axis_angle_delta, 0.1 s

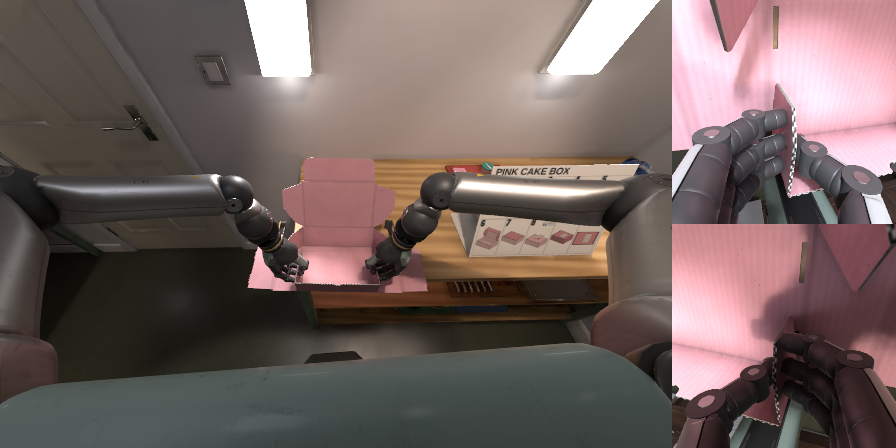R 397 -147 883, -7 26 -96, 4 -96 -27, 0, tips 0 -11 145, 23 5 146, 0 5 146, -23 4 146. L 409 93 882, -10 -26 -96, -13 -96 27, 0, tips 0 10 144, 23 -6 145, 0 -5 145, -23 -5 146. Base. Head -4 54. Camera 128 -5 1502, 58 -4 -81, -7 -100 0

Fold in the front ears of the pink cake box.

right position: -0.1 0.8 -0.1; rotation: 0.11 0.03 0.99 9.3; thumb: 0.0 2.9 -1.9; index: 0.0 -1.5 -0.7; middle: 0.0 -1.5 -0.7; ring: 0.0 -1.7 -0.8
left position: -0.2 -0.8 -0.1; rotation: -0.06 0.00 -1.00 9.4; thumb: 0.0 -3.0 -1.9; index: 0.0 1.3 -0.6; middle: 0.0 1.5 -0.7; ring: 0.0 1.8 -0.9
base: 0.0 0.0 0.0
